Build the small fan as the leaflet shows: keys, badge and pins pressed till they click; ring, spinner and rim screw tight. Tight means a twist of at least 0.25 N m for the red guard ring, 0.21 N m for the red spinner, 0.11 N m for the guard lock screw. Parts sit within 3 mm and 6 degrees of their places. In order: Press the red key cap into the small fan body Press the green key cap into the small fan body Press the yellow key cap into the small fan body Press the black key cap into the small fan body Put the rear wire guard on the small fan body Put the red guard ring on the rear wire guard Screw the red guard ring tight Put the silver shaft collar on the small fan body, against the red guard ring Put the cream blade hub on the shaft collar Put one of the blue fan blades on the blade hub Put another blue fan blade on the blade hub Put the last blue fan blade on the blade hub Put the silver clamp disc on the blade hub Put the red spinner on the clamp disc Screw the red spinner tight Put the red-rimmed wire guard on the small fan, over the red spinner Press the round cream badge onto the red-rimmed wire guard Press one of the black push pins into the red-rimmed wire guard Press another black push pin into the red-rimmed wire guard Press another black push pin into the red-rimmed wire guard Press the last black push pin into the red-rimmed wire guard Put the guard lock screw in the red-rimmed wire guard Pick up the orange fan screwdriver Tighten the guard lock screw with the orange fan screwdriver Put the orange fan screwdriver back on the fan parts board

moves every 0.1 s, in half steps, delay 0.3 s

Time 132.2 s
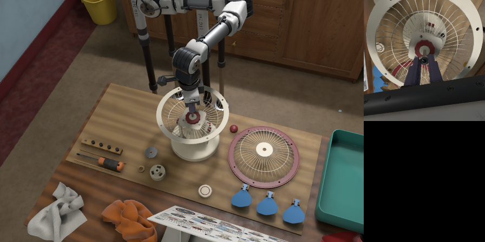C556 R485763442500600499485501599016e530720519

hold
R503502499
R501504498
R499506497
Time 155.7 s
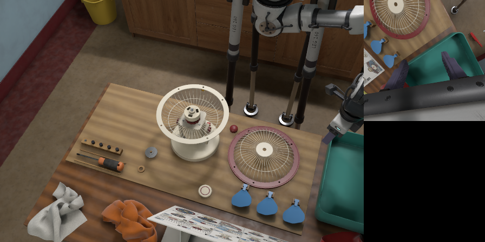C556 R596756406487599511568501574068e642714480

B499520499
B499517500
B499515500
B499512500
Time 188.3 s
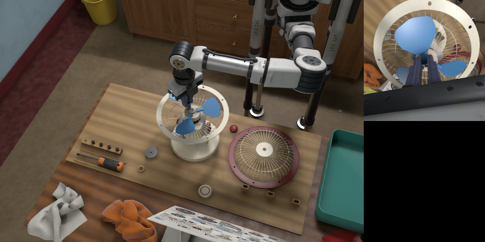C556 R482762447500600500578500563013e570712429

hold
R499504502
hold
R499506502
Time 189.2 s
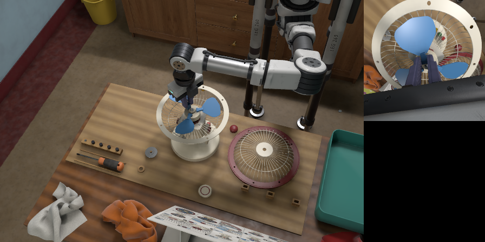C556 R482764447500600500578500562013e571713429

hold
R498504499
R497504501
R499504502
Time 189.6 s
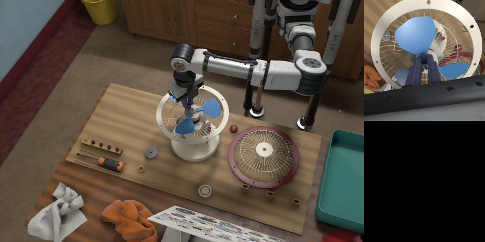C556 R482764446500600500578500562013e571713429

hold
hold
hold
R500502500
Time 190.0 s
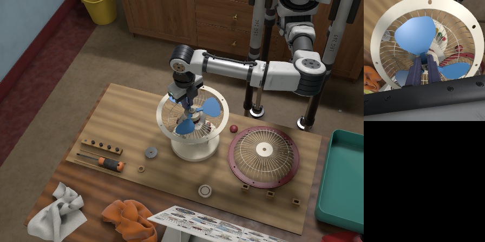C556 R482765446500600500578500562013e570714429

R500506500
R500508500
R500508500
R500508500
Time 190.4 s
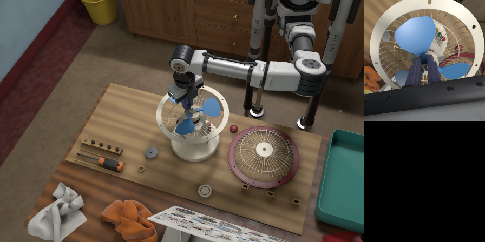C556 R482765446500600500578500562013e570714429

R500508500
R500506500
hold
hold
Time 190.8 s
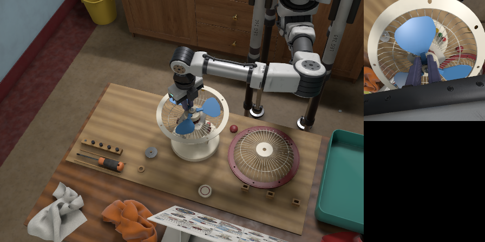C556 R482767446500600500578500562013e570715428

R500502500500500500514
R500502500500500500510
hold
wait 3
R500496500
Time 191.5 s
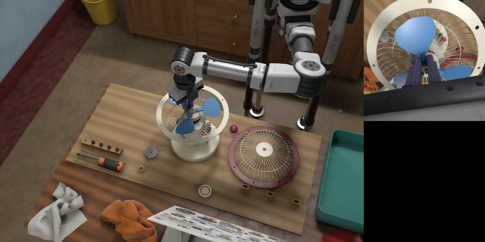C556 R482768447500600500578500562026e570715428

R500486500
R498476499500502500500
R489464496502514501500
R476458491502528501539e479490505
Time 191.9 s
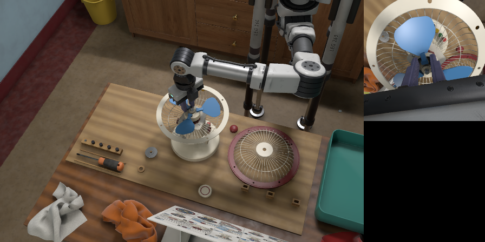C556 R482767446500600500578500562023e570715428

R459470483504548501500e462500505
R446484478506564502500e452516504
R439494473508572503500e438524505
R439494473508576503500e433522509
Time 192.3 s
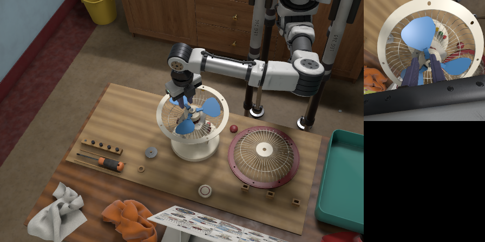C556 R478759445499600501586500550023e566714429

R441494474506576500500e431518515
R441494474506576500500e426512522
R439496473507576498500e419508530
R439496473507574498500e412506538
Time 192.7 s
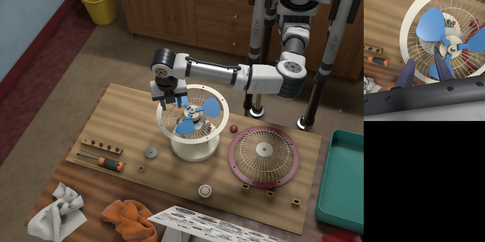C556 R466758440500600507600500499054e552718432

R439496473505574498500e410500548
R444502473503574497500e409500556
R451530476503564497500e421512552
R462564482503548497500
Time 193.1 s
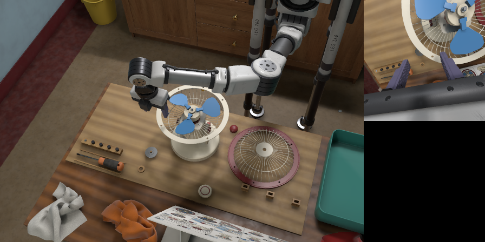C556 R451756433508599511581500441062e533720440

R477596487501530498500
R490614492498514499500
R498620495e511556483
R499616497e509552486
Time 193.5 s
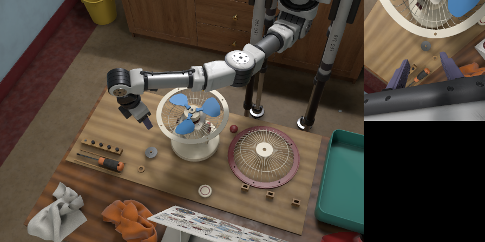C556 R443768430515598510554501416062e521725448

R501604498
R502588501
R503562503
R503538503
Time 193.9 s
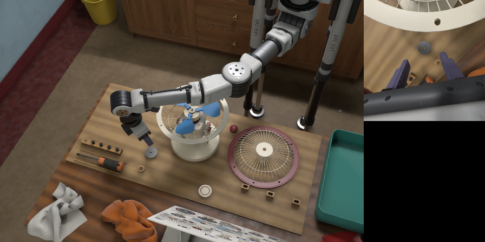C556 R443790429515598509553500415062e522737445

R501516503
hold
hold
R500500500500502500500
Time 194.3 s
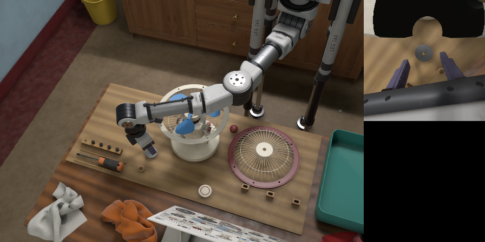C556 R444802429515599509553500415062e523743444

hold
hold
R502508501
R501520503
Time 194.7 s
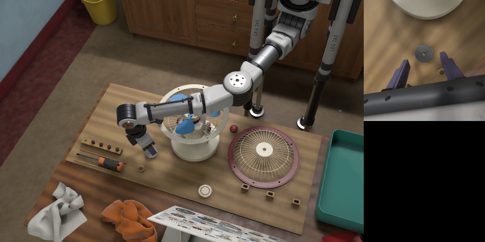C556 R444802430515599509552500415062e523743444

R502534505
R502542505
R502538505e503514499
R504530506502500501500e503508497
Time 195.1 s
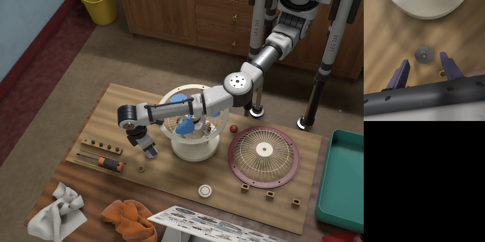C556 R444807430515599509552500414062e523745444

R503522503
R504518501
R502510501
hold
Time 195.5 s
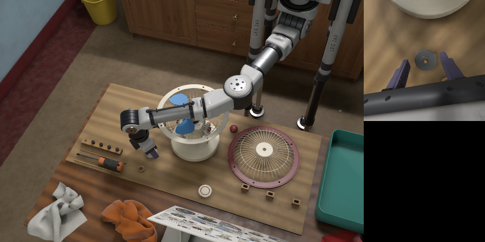C556 R445813431515598509552501415062e524748444

hold
R500500500500500500460
R500500500500500500460
R500500500500500500460
hold
R498500499500500500460
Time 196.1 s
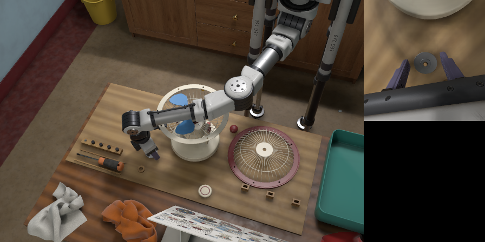C556 R445814431514598509552501415062e524748444

R498500499500500500460
R500500500500500500490
R502500501500500500490
R500500500500500500490
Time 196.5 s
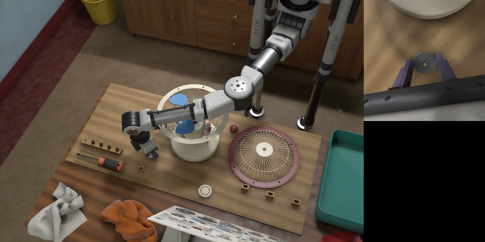C556 R445814431514598509552501415045e524748444

hold
hold
hold
hold
hold
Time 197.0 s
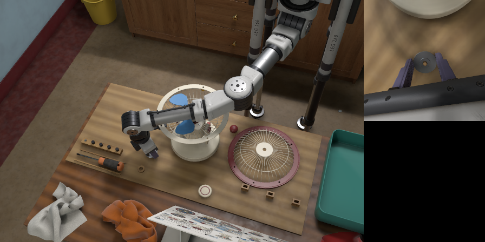C556 R445814431514599509552501415045e524748444

R500488500
R500474500
R494450500
R486428497500498500500
R482414496500492500500
R487406495500484500500e485450512
R492396499500466500500e491442507
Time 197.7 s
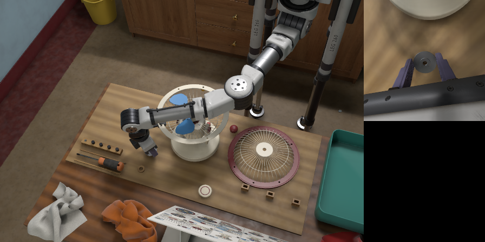C556 R444807431514599509552501415045e523744444

R496388500500448500500
R497384501501438498500
R499384502501436498500
R506390507500436500500e514446497
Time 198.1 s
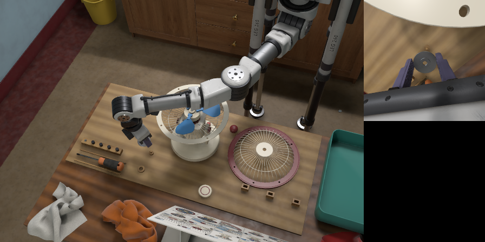C556 R441786430512599512567501426045e521733446

R519404507500434500500e537450482
R546434513500432500500e575468453
R573466522501430498500e609488436
R596490529503432499500e632500431
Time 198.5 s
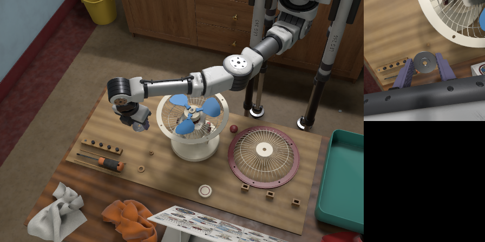C556 R442762431505599516594500465045e525722445

R607502533503434499500e641506441
R611510534503434499500e638504455
R607514533503436499500e631502469
R592516528503446499500e609500482
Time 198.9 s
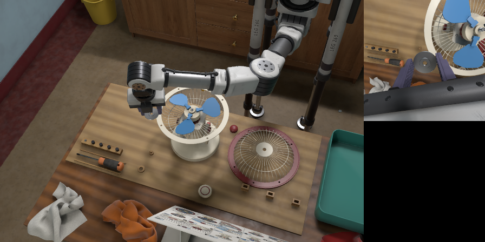C556 R458755436497599516599501515045e551720431

R575516523503458499500e586500491
R548520515501472498500
R523522508500486500500
R508516503
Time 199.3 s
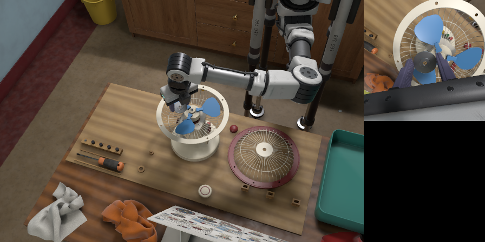C556 R481758443490599514582500558045e575720427

hold
hold
R500500500
R500502500500500500508
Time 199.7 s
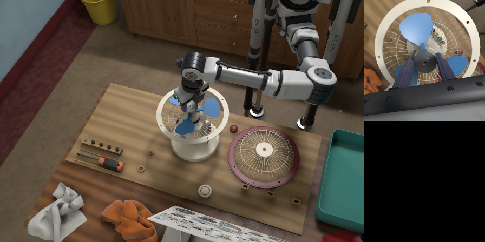C556 R484761444489599513578500563045e579721426

R500506500
R502510501
R502510501
R500506500
R498504499500500500508
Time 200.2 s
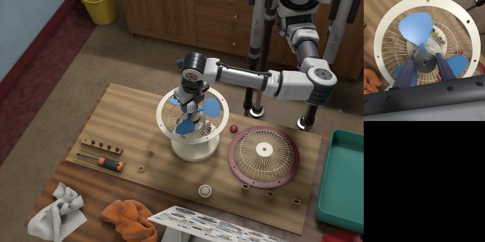C556 R484762444489599513578500563046e579722426

R497504501
R499504502
hold
R501504503
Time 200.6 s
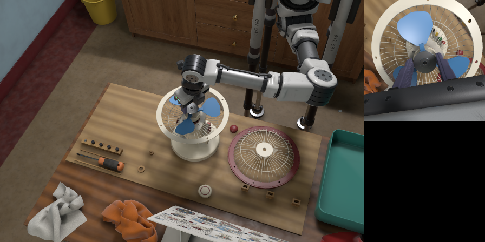C556 R484763444489599513578500563046e579723426

R502504501
hold
R503502499
R501500498
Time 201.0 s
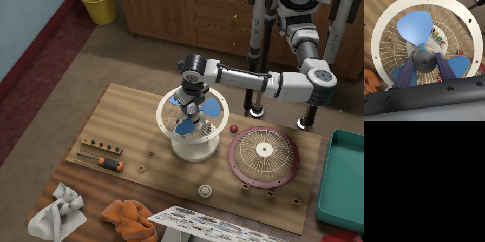C556 R484764444489599513578500563046e579723426

R499502497
R496504499
R497504501
hold
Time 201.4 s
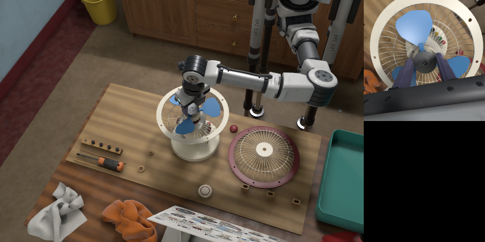C556 R484764443489599513578500563046e579723426

R499504502
hold
hold
hold
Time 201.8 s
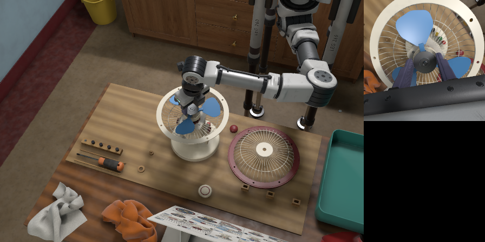C556 R484765444489599513578500563046e579723426

hold
R500502500
R500504500
R500506500
R500506500
hold
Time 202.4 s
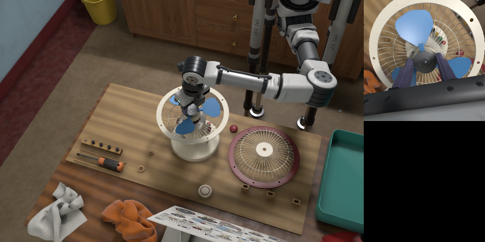C556 R484765444489599513578500563046e579724426

hold
R500502500500500500514
R500502500500500500512
hold
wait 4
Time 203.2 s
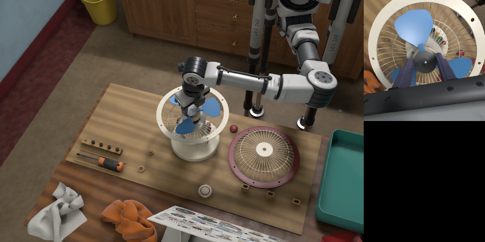C556 R484766444489598513578500563050e579724426

hold
R500494500
R502480501
R516468502502496501500
R542462507504492501500
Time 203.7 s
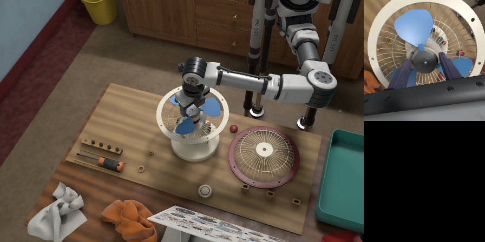C556 R484766444489598513578500563058e579724426

R573466510505488504497e580490508
R601476514506484507508e614504514
R618486516508480507500e634518524
R623492518508478507500e638526536
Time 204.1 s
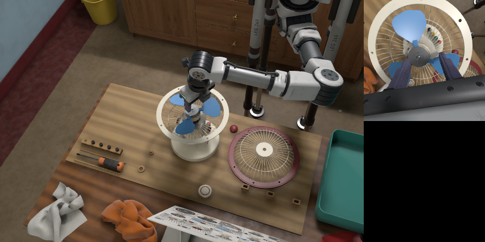C556 R493759445487598515575500567058e588722427

R617508518508478507497e637538546
R607532516510476508500e627552555
R582562513510476508500
R550594508507476509500
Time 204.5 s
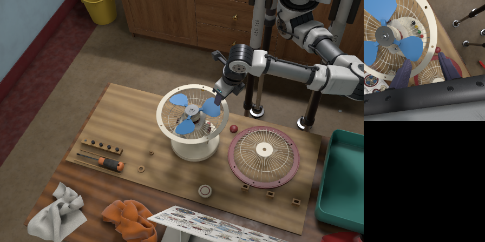C556 R518757448478596516563501578056e617727434

R523618502507476509497e556586544
R506626500507478509500e541582540
R499620502505480508500e531574537
R495608502502484507500
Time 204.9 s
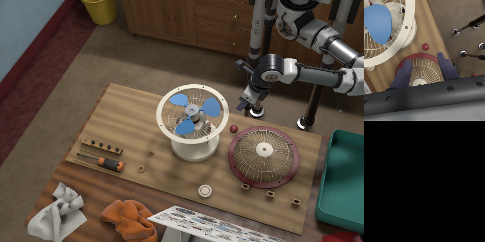C556 R530776450468593517548500588049e636744444

R492586504500488504500
R490558505
R492532504500498500503
R496512500
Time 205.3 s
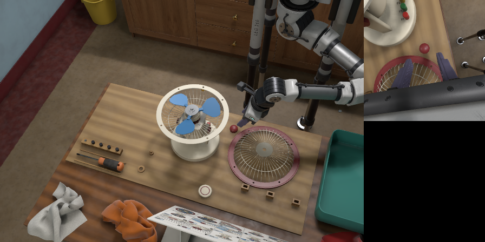C556 R529799450461591516537500593049e641759451

hold
hold
R500500500500500500503
R500500500500500500497
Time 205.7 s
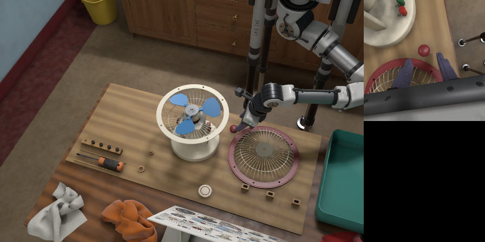C556 R528803451461591515536500593049e640761451

hold
hold
R493510502
R485520505
R480530508
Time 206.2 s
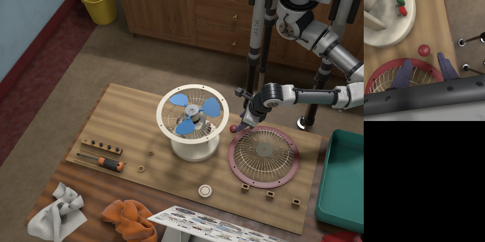C556 R528803451461591515536500593049e640761451

R480534508
R483532506499500502503
R485526505
R490522505
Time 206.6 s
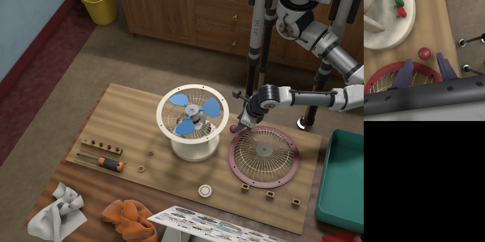C556 R525808452461591515536500593049e637765450

R492518504
R496510500500498500503
R497502501500500500496
R500500500
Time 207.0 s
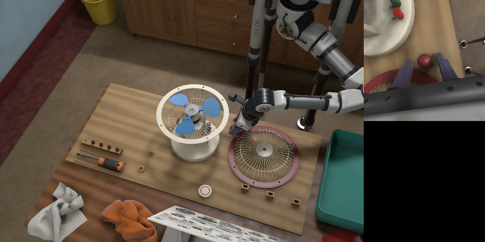C556 R522813453460591515536500593052e635768449

R500500500500500500460
R500500500500500500460
R500500500500500500462
hold
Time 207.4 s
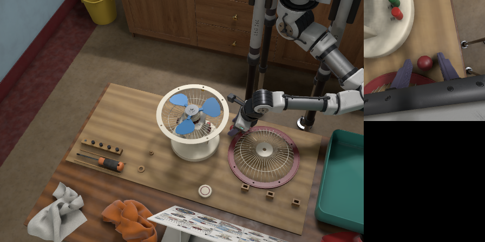C556 R522814453460591515536500593045e635768449

hold
hold
R504486500
R511470500e509478499
R527452501
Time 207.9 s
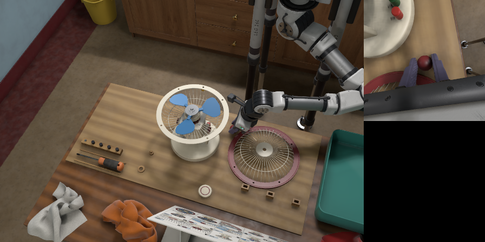C556 R522814453460591515536500593030e635768449

R540436502
R531414490
R512396474
R495388462e479436469
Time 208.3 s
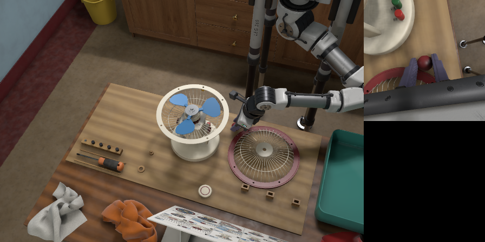C556 R526806453460591515536500593030e640762451

R484384456e473430462
R481382454500500500500e467430462
R480384456e466436466
R473388458e457434465
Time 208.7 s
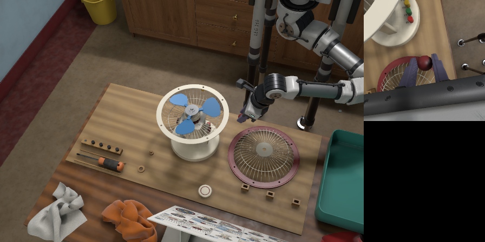C556 R528784447461591515536500593030e638750446

R457398465e444438462
R426426481e425442455
R396462500e403452451
R377490515e391462454
